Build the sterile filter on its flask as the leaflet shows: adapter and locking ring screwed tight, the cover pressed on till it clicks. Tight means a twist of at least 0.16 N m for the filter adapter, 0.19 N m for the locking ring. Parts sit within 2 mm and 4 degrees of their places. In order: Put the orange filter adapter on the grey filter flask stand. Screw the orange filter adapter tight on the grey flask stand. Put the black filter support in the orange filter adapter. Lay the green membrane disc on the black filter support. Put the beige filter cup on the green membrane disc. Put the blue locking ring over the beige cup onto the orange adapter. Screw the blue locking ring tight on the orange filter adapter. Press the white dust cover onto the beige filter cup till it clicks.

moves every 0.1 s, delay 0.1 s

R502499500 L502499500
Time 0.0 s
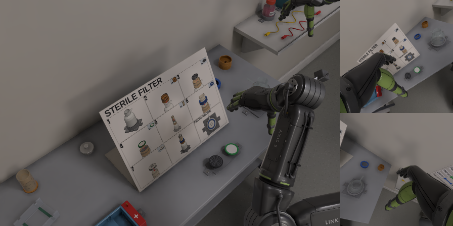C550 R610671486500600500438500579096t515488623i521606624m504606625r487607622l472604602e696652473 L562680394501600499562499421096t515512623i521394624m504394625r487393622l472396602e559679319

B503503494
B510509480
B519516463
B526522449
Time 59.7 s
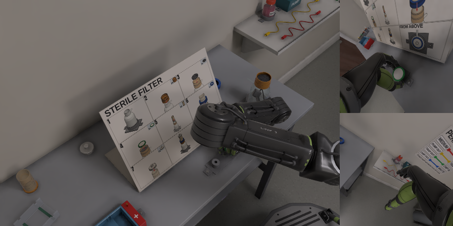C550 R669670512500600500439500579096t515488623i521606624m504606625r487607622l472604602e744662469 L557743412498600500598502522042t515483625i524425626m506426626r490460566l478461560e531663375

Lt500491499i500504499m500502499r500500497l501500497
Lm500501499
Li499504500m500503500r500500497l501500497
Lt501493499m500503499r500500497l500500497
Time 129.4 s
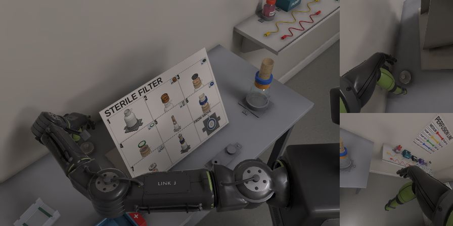C550 R661670467500600500470500595096t515488623i521606624m504606625r487607622l472604602e718662402 L432734415500600501470501405093t515507624i523398625m505400626r488447604l473442607e472678338

Lr501502487l500501472
Lr500500498l499498490
Lt500495501i500504501m500503499r500499495l500499497
L500506499t500493501i500508501m500511499l500500498
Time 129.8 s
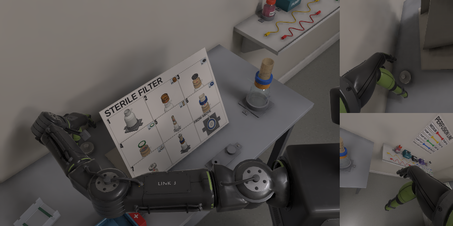C550 R661670467500600500470500595096t515488623i521606624m504606625r487607622l472604602e718662402 L432734415500600501470501405096t515512623i524394624m506394626r490460571l479461562e472678338

L499515498t500490501i500510501m500512500r500500497
L500520497t500488501i500512500m500513500
L500522498i500511500m500511501
L500519498i500504500m500505500
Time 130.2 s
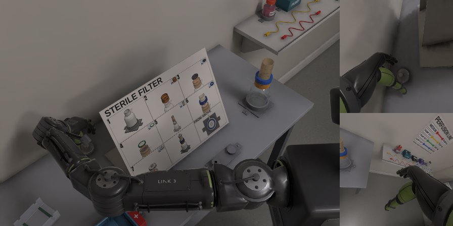C550 R661670467500600500470500595096t515488623i521606624m504606625r487607622l472604602e718662402 L432740414500600501470501405079t515501626i524407626m506407625r490460566l479461560e472679339

L501514498t500496498i500504500m500504500
L501506499t500499500i500504500m500504499
L501503498500500500500t501486501i500510500m500509499r500500497l500500498
Lt502473499i499514499m500513498l500500497
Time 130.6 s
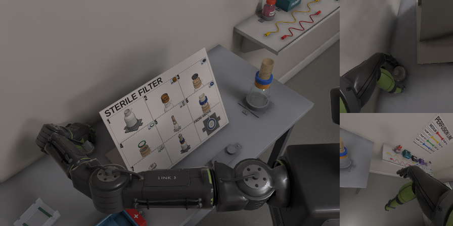C550 R662670467500600500470500595096t515488623i521606624m504606625r487607622l472604602e718662402 L432746414500600501470501405067t515496624i524414626m506415625r490460566l479461560e472678341

Lt502473498r500500497
L501503501t501499499i500492500m500492501r500500502l500500502
L501502501t500507499i501490500m500490502r500500502l500500502
L501500501t500508499i501492500m500492501r500500502
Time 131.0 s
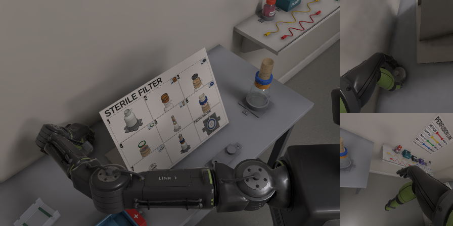C550 R662670466500600500470500595096t515488623i521606624m504606625r487607622l472604602e718662402 L431746414500600500470500405046t515484625i523423625m506423624r490460564l479461557e472678342

L501498499t499507500i500498500m500498500l500500501
Lt499495500i500505500m500505500
Lt500493500m500505500
Li500505500m500505500
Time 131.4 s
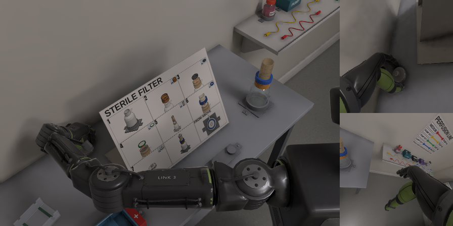C550 R661670467500600500470500595096t515488623i521606624m504606625r487607622l472604602e718662402 L432746414500600501470501405058t515490624i524417625m506417625r490460566l478461560e472679341

Lt500496500i500505500m500505500
Lt500497500i500505500m500505500
Lt500497500i500505500m500505500
Lt500501500i500499500m500505500
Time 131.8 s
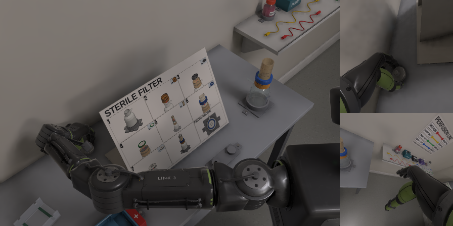C550 R661670467500600500470500595096t515488623i521606624m504606625r487607622l472604602e718662402 L432746414500600501470501405044t515483624i524424625m506424625r490460566l478461560e472679341

Lt500499500i500501500m500501500
Lt500492500i500503500m500502499r500500499l501500499
Lt501486498i499506499m500504498r500500497l501500497
Lt501485498i499507499m500506498
Lt501485497i499508498m500508498r500500497l501500497
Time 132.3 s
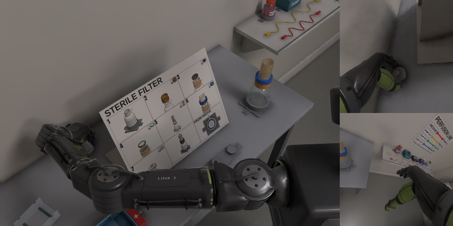C550 R661670467500600500470500595096t515488623i521606624m504606625r487607622l472604602e718662402 L432746414500600501470501405042t515482624i524425625m506426625r490460564l479461558e472679341

Lr500500497
Lr500500497l500500498
Lr500500497l500500498
L501495499
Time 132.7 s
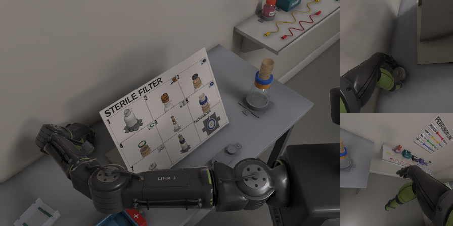C550 R661670467500600500470500595096t515488623i521606624m504606625r487607622l472604602e718662402 L432746414500600501470501405041t515482624i523425625m506426625r491460561l479461555e472679341

L501489499r500499498l500499498
L501480499
L501471499
L501462499r499499498l500499498
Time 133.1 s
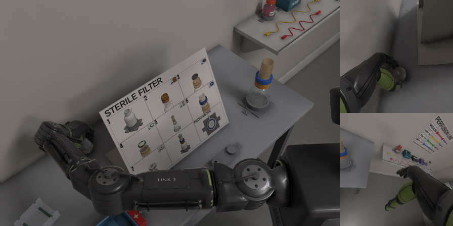C550 R661670467500600500470500595096t515488623i521606624m504606625r487607622l472604602e718662402 L432741414500600501470501405041t515482624i524425625m506426625r491460558l479460553e472678340

L502454500500499500500
L504450502
L507449506500498500500r500498499
L513450513499497500500
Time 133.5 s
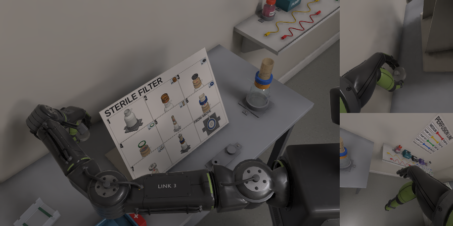C550 R661670467500600500470500595096t515488623i521606624m504606625r487607622l472604602e718662402 L432723415500600502471502404041t515482624i524425625m506426625r490459556l478459551e472678337

L518453519499497500500
L522457524500497500500
L525461527500496500500
L528465529500495500500
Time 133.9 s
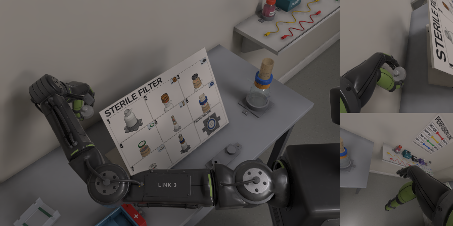C550 R661670467500600500470500595096t515488623i521606624m504606625r487607622l472604602e718662402 L439702423501600501476501403041t515482624i524425625m506426625r490457556l478459551e472675342

L531469530500495500500
L533473531500495500500
L536475532500495500500e504486520
L537477531500495500500
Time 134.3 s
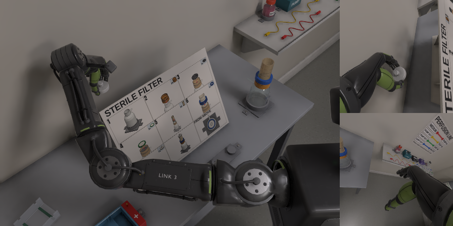C550 R661670467500600500470500595096t515488623i521606624m504606625r487607622l472604602e718662402 L452689437501600501483501401041t515482624i524425625m506426625r490457556l478459551e473671351

L539479530501495500500
L541483529501495500500
L542484527500495500500
L543486526500495500500
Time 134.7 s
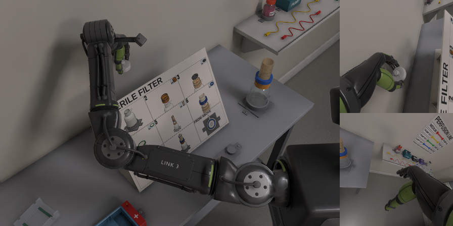C550 R661670467500600500470500595096t515488623i521606624m504606625r487607622l472604602e718662402 L469680451500600501491501400041t515482624i524425625m506426625r490457556l478459551e475665360

L546487525500495500500
L548489522500495500500
L549490519501495500500e511485521
L549492517501495500500e513483521
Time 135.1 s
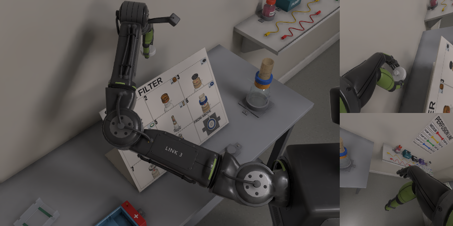C550 R661670467500600500470500595096t515488623i521606624m504606625r487607622l472604602e718662402 L489675463500600501499501400041t515482624i524425625m506426625r490457556l478459551e479660371

L550493515500494500500
L551495512500494500500
L552495510500495500500
L552497508500495500500
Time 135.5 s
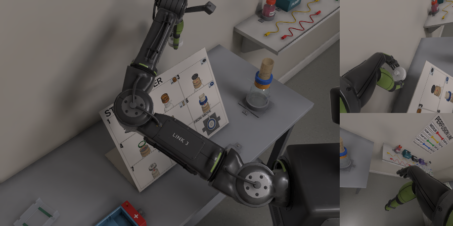C550 R662670467500600500470500595096t515488623i521606624m504606625r487607622l472604602e718662402 L511673470500600501508501400041t515482624i524425625m506426625r490457556l478459551e485654380

L553499505500495500500e520486521
L553500503500495500500e522486520
L552501501500495499500e523488520
L552503499500495499500e525489521
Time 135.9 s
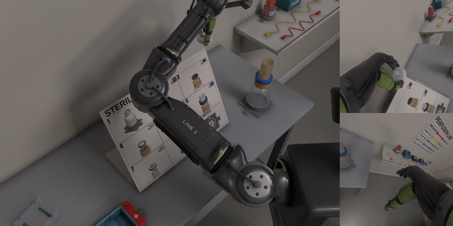C550 R662670467500600500470500595096t515488623i521606624m504606625r487607622l472604602e718662401 L534672473499600501515501401041t515482624i524425625m506426625r490457556l478459551e495648390

L552504497500495500500e528489521
L552506495500495500500e530490520
L551507494500495500500e531491519
L550510493500496500500e532493519
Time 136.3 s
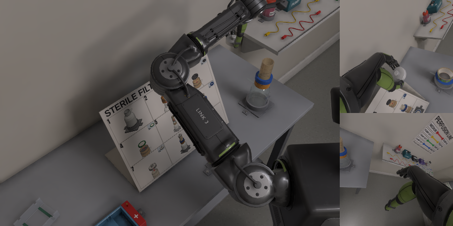C550 R662670467500600500470500595096t515488623i521606624m504606625r487607622l472604602e718662401 L558675473500600501523501403041t515482624i524425625m506426625r490457556l478459551e507643399

L548513492500497500500
L542515492500497500500
L534516493
L524517495500498499500t500485498i500507500
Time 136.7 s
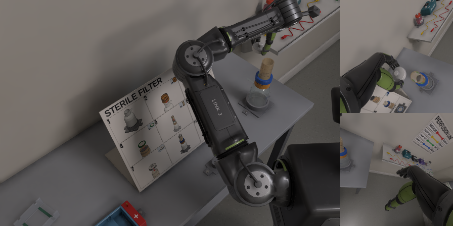C550 R662670467500600500470500595096t515488623i521606624m504606625r487607622l472604602e718662401 L579680470499600501529501404041t515482624i524425625m506426625r490457556l478459551e520641406

L513515497
L505511497
L501505498
L499500499
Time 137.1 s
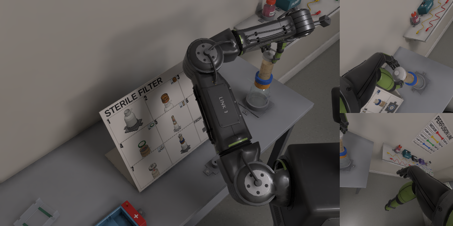C550 R662670467500600500470500595096t515488623i521606624m504606625r487607622l472604602e718662401 L587687469500600501530501405041t515482624i524425626m506426625r490457556l478459551e525643410

hold
hold
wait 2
L497499498
L496499498
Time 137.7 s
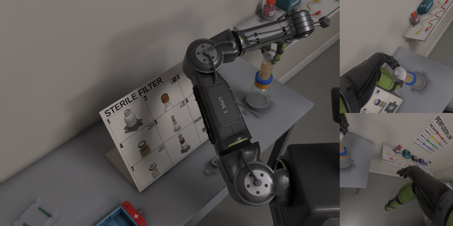C550 R662670467500600500470500595096t515488623i521606624m504606625r487607622l472604602e718662401 L587688469500600501530501405041t515482624i524425626m506426625r490457556l478459551e525643410

hold
hold
L500500499
L501504499
L501509499e502501501
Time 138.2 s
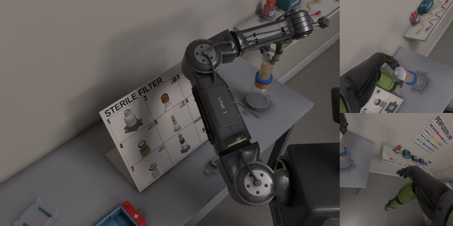C550 R662670467500600500470500595096t515488623i521606624m504606625r487607622l472604602e718662401 L586688469500600501530501405041t515482624i524425626m506426625r490457556l478459551e525643410

L500510499
L500508498t502485497i499508498m500506499
L499504498
hold
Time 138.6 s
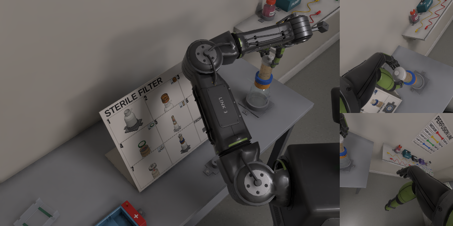C550 R662670467500600500470500595096t515488623i521606624m504606625r487607622l472604602e718662401 L587692469500600501530501405041t515482624i524426626m506426625r490457556l478459551e525644410

hold
hold
L499501499
L499503499
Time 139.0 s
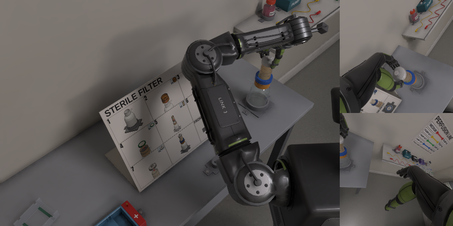C550 R662670467500600500470500595096t515488623i521606624m504606625r487607622l472604602e718662401 L587692468500600501530501405041t515482624i524425625m506426625r490457556l478459551e525644410

L499503499
L499503499
hold
hold
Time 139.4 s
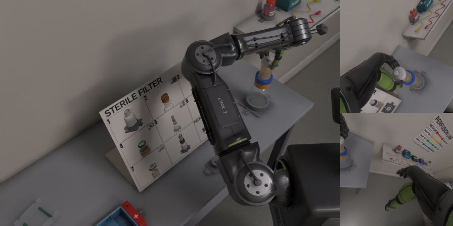C550 R662670467500600500470500595096t515488623i521606624m504606625r487607622l472604602e718662401 L587693469500600501530501405041t515482624i524425625m506426625r490457556l478459551e525645410

L499500499
L499499499
L499498499
L499497499
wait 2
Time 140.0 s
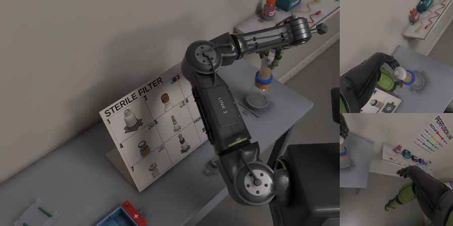C550 R662670467500600500470500595096t515488623i521606624m504606625r487607622l472604602e718662402 L587693469500600501530501405041t515482624i524425625m506426625r490457556l478459551e525645410

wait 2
Lt501493499i499504499m500504499
L499500499t501500500i500501500m500501500
Lt500502500i500498500m500498500
L499498498t500503500i500496500m500495500
L499492498t500509500i500489500m500488500r500501502l500501501
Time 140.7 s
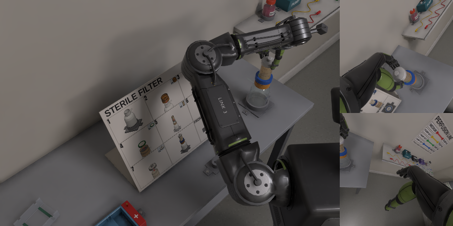C550 R662670467500600500470500595096t515488623i521606624m504606625r487607622l472604602e718662401 L587693469500600501530501405044t516484624i524424625m506425626r490457556l478459551e525645410

L499485498t500509500m500489500r500503503l500502505
L498478497m500494500r500502506l500501504
L495473495t500502500r500501504
L488470488i499500500l501500502
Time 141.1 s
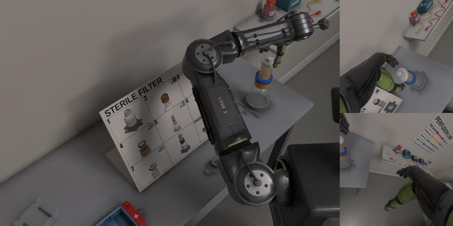C550 R662670467500600500470500595096t515488623i521606624m504606625r487607622l472604602e718662401 L587687468500600501530501405064t515493624i524414625m506414626r490460559l478460555e525643409

L482471480r500500502e485485485
L480476478l500500502
L482481480499500500500r500500502l500500502
L486487485r500500502
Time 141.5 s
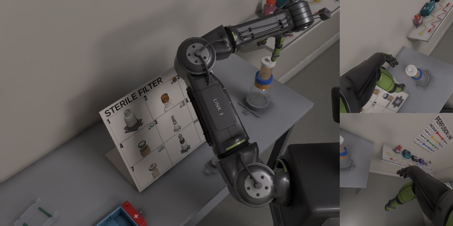C550 R662670467500600500470500595096t515488623i521606624m504606625r487607622l472604602e718662401 L580675461500600501530501405064t515493624i523414625m506414626r490460563l479460557e519637403

L491491490r500500502l500500502
L495494495r500500502
hold
hold
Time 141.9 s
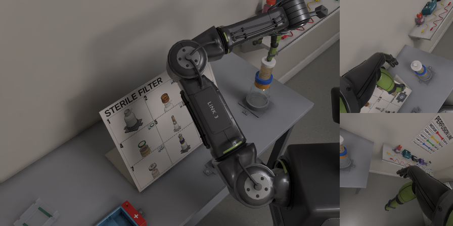C550 R662670467500600500470500595096t515488623i521606624m504606625r487607622l472604602e718662401 L576671457500600500530500405064t515493624i523414625m506414626r490460565l478460559e515636400

hold
hold
L500500498
hold
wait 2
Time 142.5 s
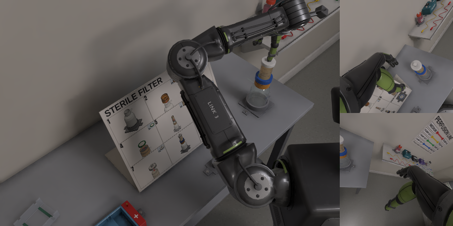C550 R662670467500600500470500595096t515488623i521606624m504606625r487607622l472604602e718662401 L576671457500600500530500405064t515493624i523414625m506414626r490460566l478460559e515636400

hold
hold
hold
hold
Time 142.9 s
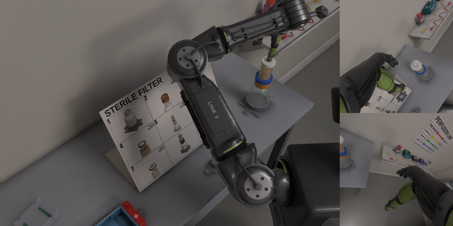C550 R662670467500600500470500595096t515488623i521606624m504606625r487607622l472604602e718662401 L576671457500600500530500405064t515493624i523414625m506414626r490460566l478460559e515636400

hold
hold
hold
hold
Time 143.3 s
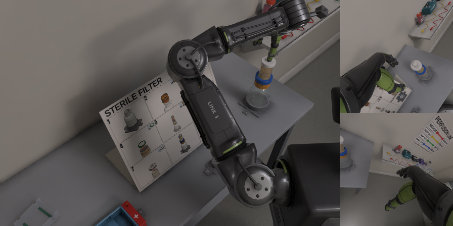C550 R662670467500600500470500595096t515488623i521606624m504606625r487607622l472604602e718662401 L576671457500600500530500405064t515493624i523414625m506414626r490460566l478460559e515636400

done
